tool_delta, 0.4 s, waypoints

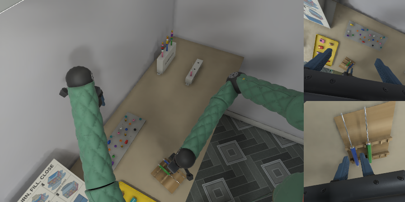R 82 1075 387, -21 96 20, -69 0 -72, 28. L -247 702 465, 0 100 0, 33 0 94, 110. Base. Camera 1123, -2 80 60, 100 2 0

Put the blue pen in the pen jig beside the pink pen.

R500500524500500499500 L500500500 B500500500
